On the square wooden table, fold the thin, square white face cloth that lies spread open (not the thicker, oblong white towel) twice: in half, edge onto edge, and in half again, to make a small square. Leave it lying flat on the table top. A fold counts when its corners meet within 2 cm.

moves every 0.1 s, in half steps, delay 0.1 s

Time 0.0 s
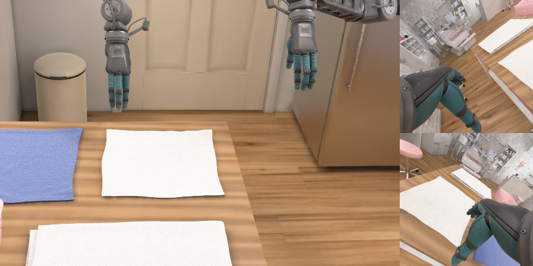C533 R457713626500600501512501401096t515488623i521606624m504606625r487607622e420602705 L571688619500600501489499599096t515512623i521394624m504394625r487393622e639664696

hold
B502500497
B507500490
B514500480
B522500469
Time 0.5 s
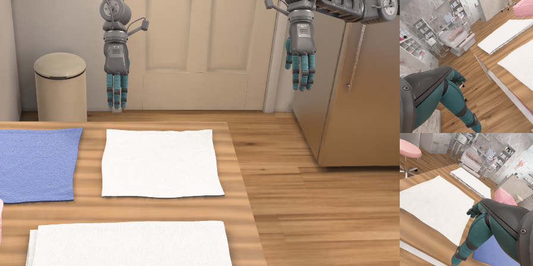C533 R456714626500600501511501401096t515488623i521606624m504606625r487607622e419602706 L569688618500600501490499600096t515512623i521394624m504394625r487393622e639664695

B529501458
B536502448
B543504440
B549506433
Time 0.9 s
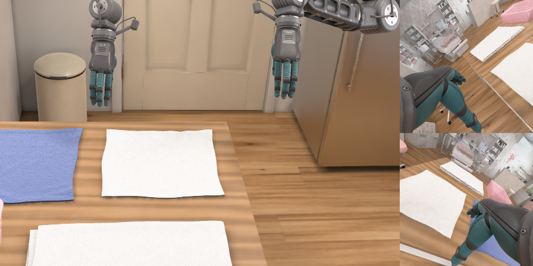C533 R445714628501600501498501400096t515488623i521606624m504606625r487607622e419602711 L556688605500600501503499600096t515512623i521394624m504394625r487393622e635664675

B554509427
B557512422
B560516418
B561520416
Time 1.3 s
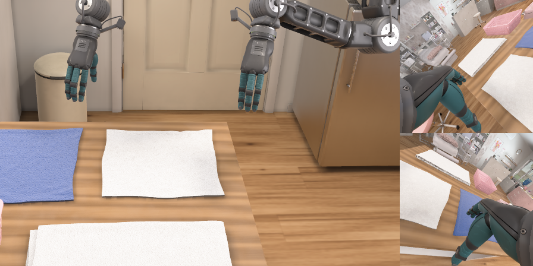C533 R431713632501600501477501403096t515488623i521606624m504606625r487607622e422602718 L535688586500600501524499597096t515512623i521394624m504394625r487393622e627664640

B560525415
B558528416
B555530417
B551532420
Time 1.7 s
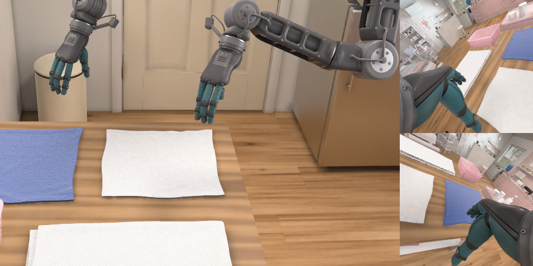C533 R422714639501600500454501411096t515488623i521606624m504606625r487607622e434602725 L512688570501600501546499589096t515512623i521394624m504394625r487393622e614664600

B545533425
B539532431
B533530438
B527527446
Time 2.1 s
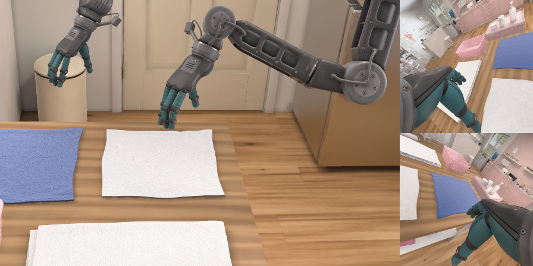C533 R422713648501600500437501422096t515488623i521606624m504606625r487607622e451602730 L495688561501600501564499577096t515512623i521394624m504394625r487393622e599664569

B521523455
B516519465
B511513475
B506508486
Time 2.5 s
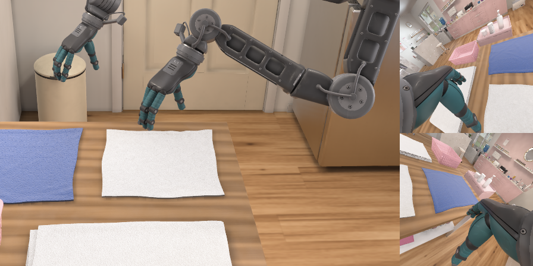C533 R424713654501600500428501431096t515488623i521606624m504606625r487607622e464602732 L487688559501600501573499569096t515512623i521394624m504394625r487393622e590664552

hold
hold
hold
hold
